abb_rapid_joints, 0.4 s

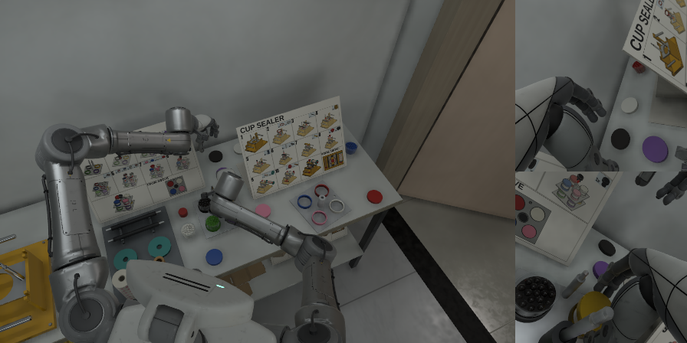R joints 53 12 -58 90 21 -79 55, 664 103 58, 2 0 -100, 94 35 2, 55, tips 12 11 134, 26 82 136, 7 83 136, -11 44 67. L joints 103 53 -116 95 70 -32 66, 777 178 204, 0 0 -100, -97 25 0, 65, tips 12 -10 134, 25 -91 135, 7 -91 135, -11 -43 71. Torso joints 654. Base. Camera -43 -146 1203, 58 10 -81, 16 -99 -1
T_ROB_R: MoveAbsJ [52.7,11.8,-58.3,90.0,20.7,-78.7,54.5], vmax, fine, tool0;
T_ROB_R: g_MoveTo 55.0;
T_ROB_R: Set_thumb [12.1,11.0,133.7];
T_ROB_R: Set_index [26.1,81.5,135.8];
T_ROB_R: Set_middle [7.3,82.8,135.6];
T_ROB_R: Set_ring [-10.7,44.4,67.4];
T_ROB_L: MoveAbsJ [103.0,52.8,-116.1,94.8,70.1,-32.4,65.8], vmax, fine, tool0;
T_ROB_L: g_MoveTo 65.0;
T_ROB_L: Set_thumb [11.9,-10.1,134.0];
T_ROB_L: Set_index [25.3,-91.2,135.3];
T_ROB_L: Set_middle [7.3,-91.4,135.4];
T_ROB_L: Set_ring [-10.7,-43.3,70.9];
Set_torso [653.5];
Set_base [0.0,0.0,0.0];

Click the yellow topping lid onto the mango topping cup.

T_ROB_R: MoveAbsJ [52.9,11.8,-58.1,90.5,20.9,-79.4,54.5], vmax, fine, tool0;
T_ROB_R: g_MoveTo 59.2;
T_ROB_R: Set_thumb [12.0,8.2,133.7];
T_ROB_R: Set_index [26.1,84.1,135.8];
T_ROB_R: Set_middle [7.3,85.1,135.6];
T_ROB_R: Set_ring [-10.7,44.5,67.4];
T_ROB_L: MoveAbsJ [103.0,52.9,-116.1,94.8,70.1,-32.4,65.8], vmax, fine, tool0;
T_ROB_L: g_MoveTo 65.4;
T_ROB_L: Set_thumb [12.1,-10.3,134.0];
T_ROB_L: Set_index [25.3,-91.3,135.3];
T_ROB_L: Set_middle [7.2,-91.6,135.4];
T_ROB_L: Set_ring [-10.7,-43.7,70.2];
Set_base [-0.2,0.1,0.0];
